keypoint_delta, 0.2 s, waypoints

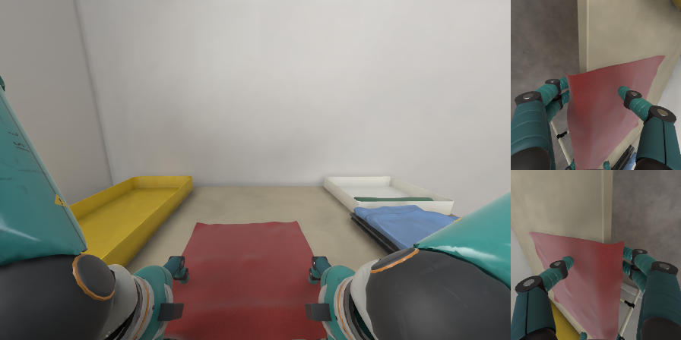R 103 288 228, -1 77 64, 1 64 -77, 65, tips 0 -41 145, 12 40 146, -12 40 146. L -125 287 227, 0 77 64, 0 -64 77, 64, tips 0 41 146, 12 -40 147, -12 -40 147. Base. Head 0 14. Camera 286, 0 25 97, 100 0 0

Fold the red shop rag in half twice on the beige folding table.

R500491501500499502500504494t500500500i500501500m500500500 L500492500500500503500504495t500500500i500500500m500500500 B500500500
